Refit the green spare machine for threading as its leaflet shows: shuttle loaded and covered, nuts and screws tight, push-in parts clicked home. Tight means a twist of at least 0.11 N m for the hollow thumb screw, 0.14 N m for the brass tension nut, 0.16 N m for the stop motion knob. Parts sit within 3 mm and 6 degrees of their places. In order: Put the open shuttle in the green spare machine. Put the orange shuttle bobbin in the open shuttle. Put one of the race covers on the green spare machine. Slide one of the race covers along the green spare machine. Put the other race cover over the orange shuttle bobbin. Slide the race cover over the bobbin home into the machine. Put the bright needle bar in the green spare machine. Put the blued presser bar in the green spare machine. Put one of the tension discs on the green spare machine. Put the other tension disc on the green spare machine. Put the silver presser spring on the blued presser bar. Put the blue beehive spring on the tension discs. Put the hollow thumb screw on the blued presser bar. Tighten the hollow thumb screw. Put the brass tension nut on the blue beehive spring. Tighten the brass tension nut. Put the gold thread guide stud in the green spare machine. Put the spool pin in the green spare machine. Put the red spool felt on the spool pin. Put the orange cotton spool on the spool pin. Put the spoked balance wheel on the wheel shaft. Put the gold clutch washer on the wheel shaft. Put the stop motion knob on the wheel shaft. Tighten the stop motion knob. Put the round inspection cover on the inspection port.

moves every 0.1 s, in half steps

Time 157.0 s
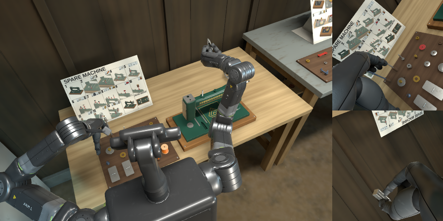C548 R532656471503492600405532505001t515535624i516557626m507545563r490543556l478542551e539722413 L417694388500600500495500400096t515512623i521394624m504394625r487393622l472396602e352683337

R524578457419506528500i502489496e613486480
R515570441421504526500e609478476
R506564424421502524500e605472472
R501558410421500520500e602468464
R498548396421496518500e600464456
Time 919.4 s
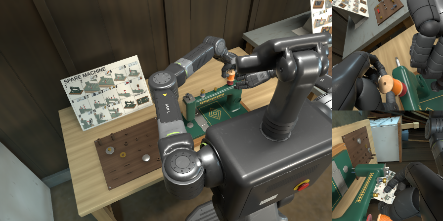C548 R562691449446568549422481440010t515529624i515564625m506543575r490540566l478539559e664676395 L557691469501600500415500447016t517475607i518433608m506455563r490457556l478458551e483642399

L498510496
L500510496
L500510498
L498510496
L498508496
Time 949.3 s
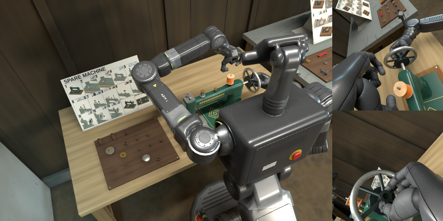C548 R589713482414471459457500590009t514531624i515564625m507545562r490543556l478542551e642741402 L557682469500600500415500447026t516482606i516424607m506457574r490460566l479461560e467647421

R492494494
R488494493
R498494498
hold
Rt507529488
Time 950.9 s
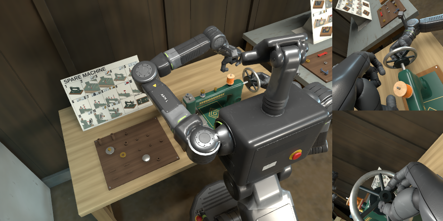C548 R588713482414471459457500590009t515531624i515564625m507545562r490543556l478542551e642741402 L556682469501600500415500447026t516482606i516424607m506457574r490460566l479461560e466647421

R496496496
hold
R496496496
R496496496
R494494494
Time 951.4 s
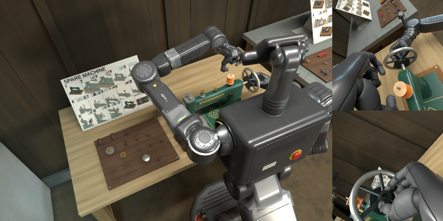C548 R587713481414471459457500590009t515531624i515564625m507545562r490543556l478542551e641741402 L557682469500600500415500447026t516482606i516424607m506457574r490460566l479461560e467647421

R492494494
R490496493
R490496493
R490496493
R490496493
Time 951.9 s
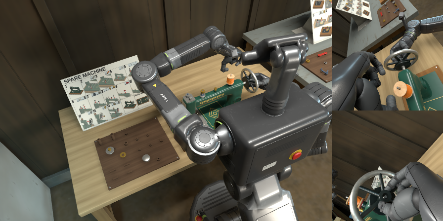C548 R585713481414471459457500590009t515531624i515564625m507545562r490543556l478542551e641741401 L557682469500600500415500447026t516482606i516424607m506457574r490460566l479461560e467647421

R490496493
R490496493
R492496492
R490496493
R490494493
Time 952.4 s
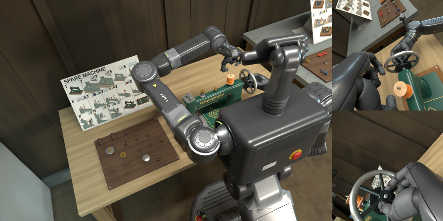C548 R583713480414471459457500590009t515531624i515564625m507545562r490543556l478542551e640742400 L557682469501600500415500447026t516482606i516424607m506457574r490460566l479461560e467647421

R490494493
R490494493
R490494493
R490494493
R490494493
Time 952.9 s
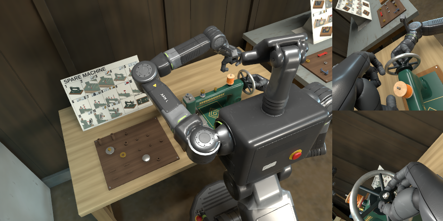C548 R581713479414471459457500590009t515531624i515564625m507545562r490543556l478542551e639742400 L557682469500600500415500447026t516482606i516424607m506457574r490460566l479461560e467647421

R490494493
hold
R498496496
hold
R498494496
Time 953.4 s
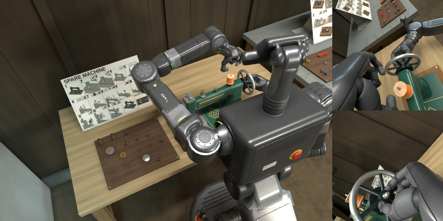C548 R581713479414471459457500590009t515531624i515564625m507545562r490543556l478542551e639742400 L556682469501600500415500447026t516482606i516424607m506457574r490460566l479461560e466647421

hold
hold
hold
hold
R496496496
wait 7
R496498496t502515495i502485495 L486496493500496500500
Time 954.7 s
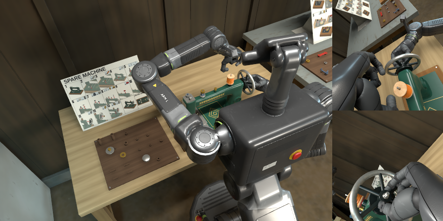C548 R581713479414471459457500590009t515530624i515564625m507545562r490543556l478542551e638742400 L557682469500600500415500447026t516482606i516424607m506457574r490460566l479461560e466647421

Rt500501500i500499500 L471494488500492500500
Rt500499500i500501500 L451492483500486500500
R498496496t500498500i500501500 L437492477500482500500
R502496500t501498500i500501500 L418490472500476500500
R508498504t501498500i500502500 L404488469500472500500e434492432
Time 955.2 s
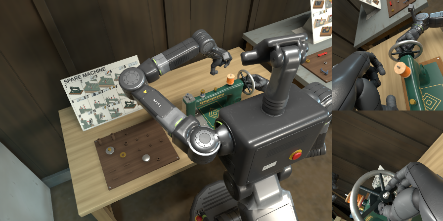C548 R581713479414471459457500590014t514527624i515567626m506545562r490543556l478542551e639742400 L541680464500600500425501434026t516482606i516424607m506457574r490460566l479461560e456647413

R514498505t501491500i500508500m500499504r500499502l500498502 L398488468500470500500e434492422
R518498505t502486500i501513499m500498507r500498506l501498503 L400490467500470500500e439496419
R523500509t501489500i501510499m500499508l501498506 L400492471500470500500
R527498513t500496500i500504500m500500506r500499503 L401492477500472500500
R527500515i499499500m500500505r500500502 L399498482498472500500
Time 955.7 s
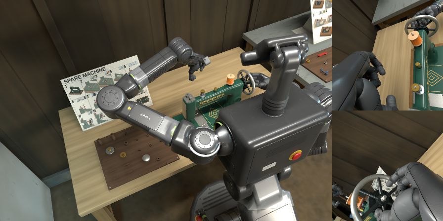C548 R587713481414471459457500590031t516515624i515579625m506544571r490541562l479539557e641741402 L515678457501600501445502417026t516482606i516424607m506457574r490460566l479461560e441647391

R527498513r500500502l500500502 L397498484498470502500
R520498505502500498500i500499500 L397502482498470502500
R516498497502500496500r500500502l500500502 L397506482500470500500e474512419
R516500491502500496500r500500502 L397512482500470500500e478516421
R519500489504500494500r500500502 L397516480500472500500e484516423
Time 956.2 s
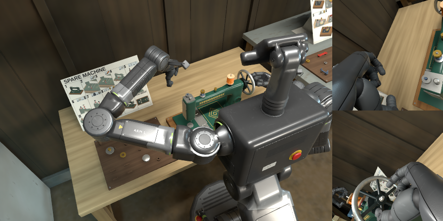C548 R592713481413473459457500590029t515516624i515577625m506543574r490541565l479539559e644740403 L488680452501600501469501405026t516482606i516424607m506457574r490460566l479461560e433651371

R525500487506500492500 L399526480498472502500
R527498484505500490500 L403528479498470502500
R527498482503500490500 L411536479500470500500
R527500480503500490500 L413538479500470500500
R527498478505500490500 L413546479500470502500
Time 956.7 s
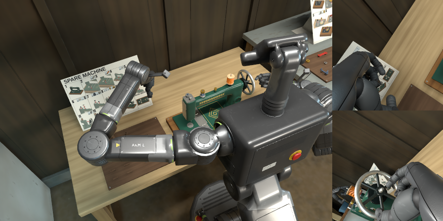C548 R599713477411483458457500591029t515516624i515577625m506543574r490541566l479539559e650738399 L463689446501600501495501400026t516482606i516424607m506457574r490460566l479461560e431657353

R525498477505500490500 L413550479500470502500
R521498475505500490500 L415554481500470500500
R518498471505500490500 L417558481500470500500
R518498471505500490500 L421562478500470500500
R516498471505500490500 L425560478500472502500
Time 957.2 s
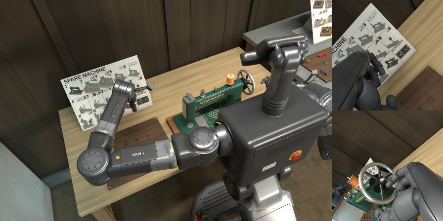C548 R604713469409494458458500591029t515516624i515577625m506543574r490541566l479539559e655735393 L441704440501600501522501402026t516482606i516424607m506457574r490460566l479461560e432662340

R515498475503500490500 L435554482500474502500
R513498479504500492500 L445550487498478500500
R509500485504500494500 L458538492500484500500
R507502490 L470526496500490502500
L484512497500494502500
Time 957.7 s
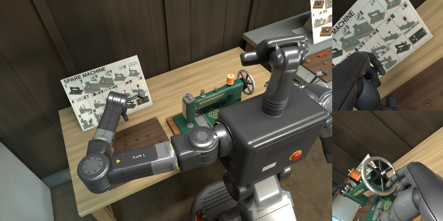C548 R607714464409501458458499591029t515516624i515577625m506543574r490541566l479539559e657733388 L429715437500600500537500407026t516482606i516424607m506457574r490460566l479461560e433664335

hold
R500500502
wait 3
L502500504
R502502506 L502502508
L502502508
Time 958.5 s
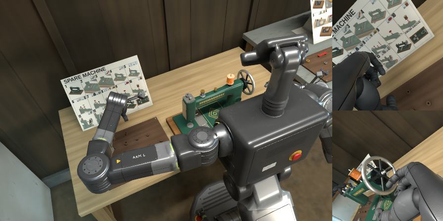C548 R607714464409500458458499591029t515516624i515577625m506543574r490541566l479539559e657733388 L429715437500600501537501407026t516482606i516424607m506457574r490460566l479461560e433664336

hold
hold
hold
B498502500
B492510500
B482522499
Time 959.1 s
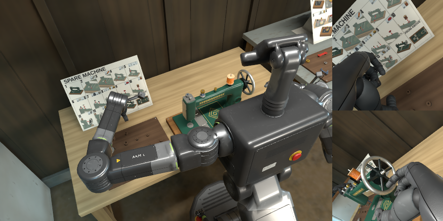C548 R606714464409500458458500591029t515516624i515577625m506543574r490541566l479539559e656733386 L429715437500600500537500407026t516482606i516424607m506457574r490460566l479461560e432664334

B472533499
B466541499
B465543499
L502498500 B468539498
B475530499
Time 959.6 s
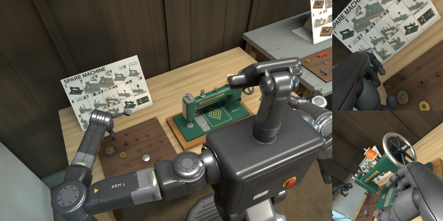C548 R594714440409501458458499591029t515516624i515577625m506543574r490541566l479539559e644733363 L416715413500600501537501407026t516482606i516424607m506457574r490460566l479461560e420664313

B486518499
L507498514498500500500 B495509500
B500510500
B501519500
B500533500
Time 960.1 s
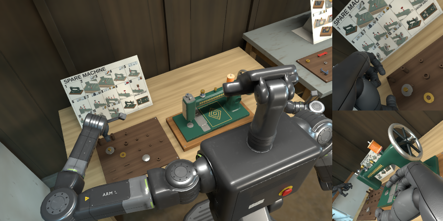C548 R591715436409500459459500591029t515516624i515577625m506543574r490541566l479539559e638733357 L413715410500600500536500407026t516482606i516424607m506457574r490460566l479461560e413664307

B500544500
B499552500
B500558499
B500561499
B500561499
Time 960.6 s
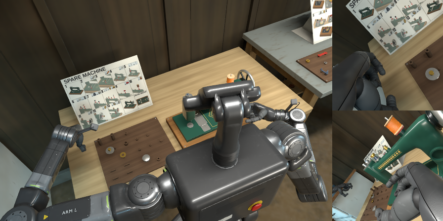C548 R566714425409500459459499591029t515516624i515577625m506543574r490541566l479539559e613733347 L388715399500600501537501407026t516482606i516424607m506457574r490460566l479461560e388664297

B500559500
B500554500
B500548500
B500539499
B500527500
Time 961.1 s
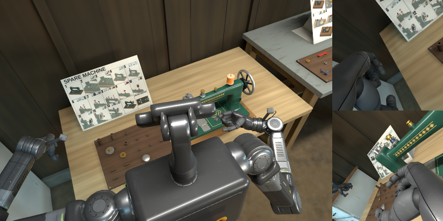C548 R538714414409501459459499591029t515516624i515577625m506543574r490541566l479539559e588733337 L360715388500600501536500407026t516482606i516424607m506457574r490460566l479461560e363664287

B500514500
hold
hold
hold
hold
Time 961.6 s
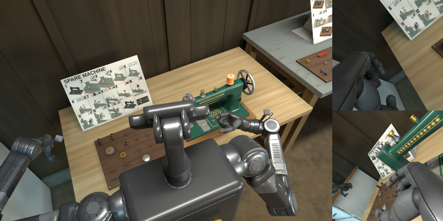C548 R536714413409500459459499591029t515516624i515577625m506543574r490541566l479539559e585733336 L358715388500600500536501407026t516482606i516424607m506457574r490460566l479461560e360664286

hold
hold
hold
hold
hold
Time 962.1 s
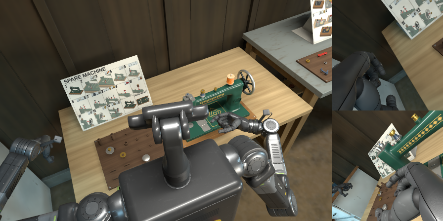C548 R535714413409500459459499591029t515516624i515577625m506543574r490541566l479539559e585733335 L358715387500600501536500407026t516482606i516424607m506457574r490460566l479461560e360664286

Rt500497501i500504501
Rt500489502i500513502
Rt500479500i500521500
Rt500478498i500520498
Rt500482497i501515497
